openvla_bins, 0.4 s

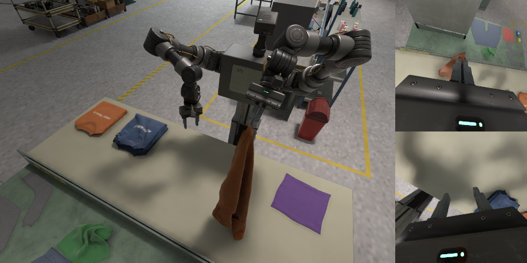R -35 -36 1116, -1 74 68, -93 25 -28, 55. L 173 -23 667, -41 91 9, -86 -42 30, 3. Base. Camera 2016, 2 -70 -72

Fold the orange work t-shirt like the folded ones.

135 162 137 82 146 131 137 105 110 121 130 123 141 4 128 128 128
